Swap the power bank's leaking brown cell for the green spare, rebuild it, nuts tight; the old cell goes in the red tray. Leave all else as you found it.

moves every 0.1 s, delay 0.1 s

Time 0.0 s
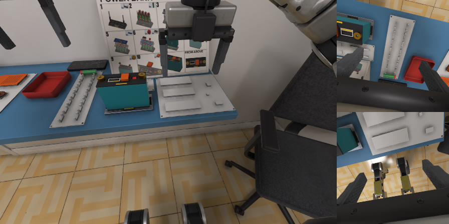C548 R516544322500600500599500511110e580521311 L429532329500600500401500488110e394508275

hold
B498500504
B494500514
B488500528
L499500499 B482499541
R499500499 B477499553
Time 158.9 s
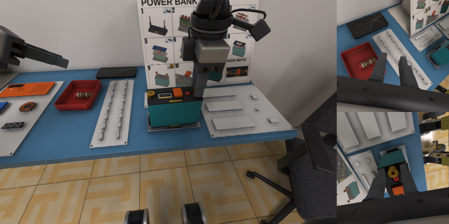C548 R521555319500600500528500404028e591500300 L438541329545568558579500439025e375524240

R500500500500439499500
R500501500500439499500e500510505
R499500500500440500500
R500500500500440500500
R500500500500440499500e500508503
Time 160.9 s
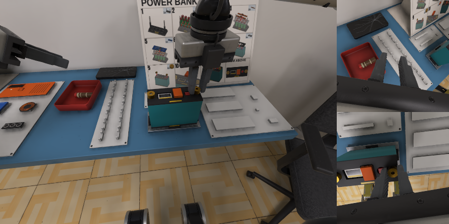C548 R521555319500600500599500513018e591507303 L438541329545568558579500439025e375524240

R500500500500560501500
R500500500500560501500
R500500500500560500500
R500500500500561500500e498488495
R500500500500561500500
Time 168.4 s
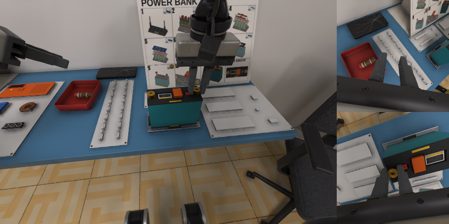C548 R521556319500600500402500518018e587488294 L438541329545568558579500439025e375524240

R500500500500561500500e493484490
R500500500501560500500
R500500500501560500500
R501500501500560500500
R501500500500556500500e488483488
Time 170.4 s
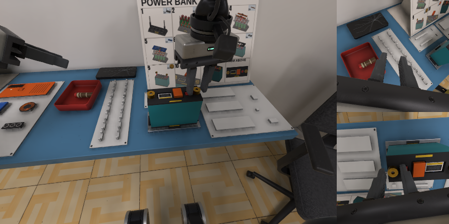C548 R521555319500600500413500450028e589493297 L438541329545568558579500439025e375524240

R500500500500440500500e503512506
R500500500500440500500
R500500500500440500500
R500500501500440500500e501511505
R500500500500440499500
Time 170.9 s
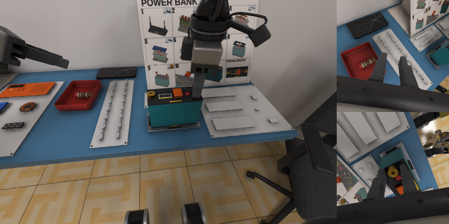C548 R521556319500600500506500400028e591499300 L438541329545568558579500439025e375524240

R499500500500440499500
R500501500500440500500e501510504
R500500500500440500500
R500500500500440500500
R500500500500440500500
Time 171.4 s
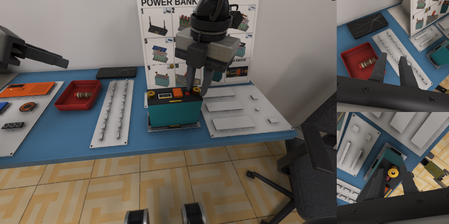C548 R521555319500600500592500461028e591505303 L438541329545568558579500439025e375524240

R500500500500440499500e500508503
R500500499500440499500
R500500500500440499500
R500500501500440500500e500508503
R500500500500444500500
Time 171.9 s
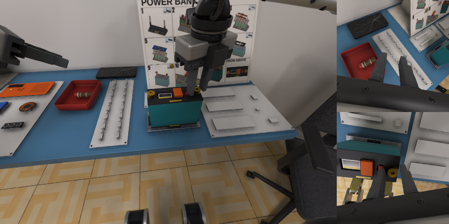C548 R521555319500600500576500565028e591510304 L438541329545568558579500439025e375524240

R500500500500464500500
R500500500500486499500
R500500500
hold
R500500500500505500487
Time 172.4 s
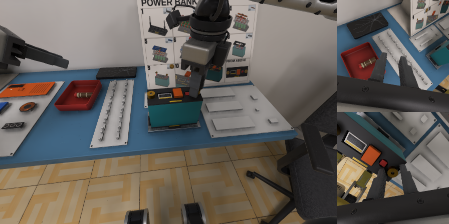C548 R521555319500600500551499586028e591511305 L438541329545568558579500439025e375524240

R500500500500525501500
R500500500500547501500e501492497
R500500500500558500500
R500500500500560500500
R500500500500560500500e500490496
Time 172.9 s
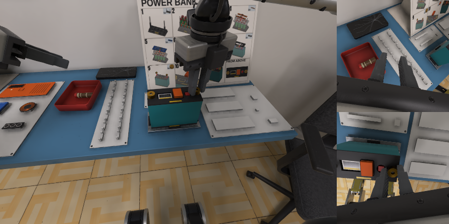C548 R521556319500600500597500524018e591508304 L438541329545568558579500439025e375524240

R500500500500560500500
R500500500500560501500
R500500500500560501500e500490496
R500500500500561500500
R500500500500561500500e499487495
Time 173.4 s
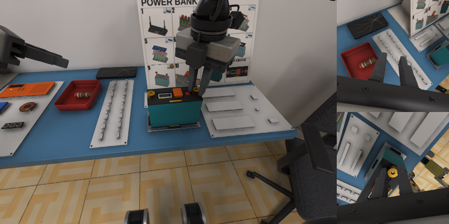C548 R521556319500600500564500423018e591503302 L438541329545568558579500439025e375524240

R500500500500560500500
R500500500500560500500
R500500500501560500500e498489495
R500500500501560500500
R500500500500560500500e497487494
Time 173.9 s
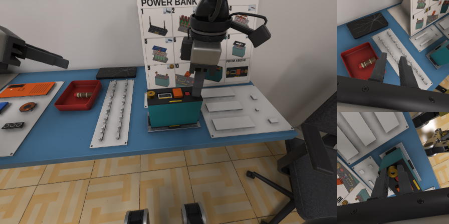C548 R521556319500600500460500408018e590497299 L438541329545568558579500439025e375524240

R500500501500560500500
R500500500500561500500
R500500500500561500500e496485492
R500500500501560500500
R500501500501560500500
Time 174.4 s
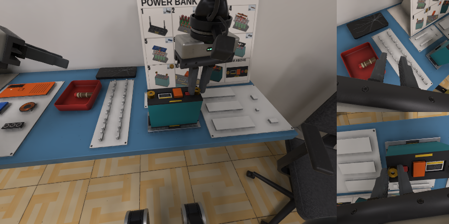C548 R521555319500600500400500496018e588489295 L438541329545568558579500439025e375524240

R500501501500560500500
R500501500500560500500e492484491
R500501500500560500500
R500501500500560500500
R500501500500560500500
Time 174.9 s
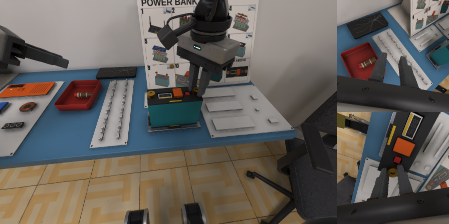C548 R521556319500600500452500588018e584482291 L438541329545568558579500439025e375524240

R500501500500556500500e488482488
R500500500500536500500
hold
R500500500500502500500
hold
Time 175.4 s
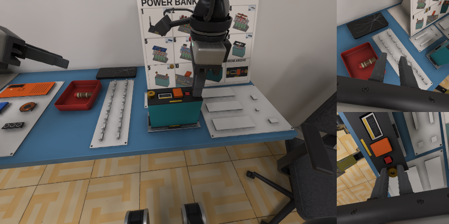C548 R521556319500600500504500600018e581477287 L438541329545568558579500439025e375524240

R500500500500496500510
R500500500500475500500
R500500500500452500500
R500501501500442500500
R500501501500440500500
